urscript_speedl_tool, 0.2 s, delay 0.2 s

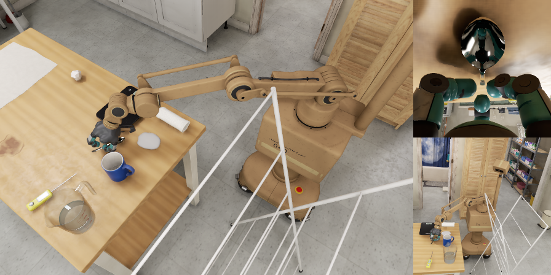R -423 972 607, -49 84 -23, -1 -27 -96, 17, tips 0 -20 109, 16 9 108, -16 9 108. Camera 1855, 0 84 55, 100 0 0

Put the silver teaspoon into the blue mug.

speedl(in_tool([0.004, -0.003, 0.012, 0.00, 0.00, 0.00]), a=5)
rq_move(218)
set_thumb([0.000, 0.000, 0.000])
set_index([0.000, 0.000, 0.000])
set_middle([0.000, 0.000, 0.000])
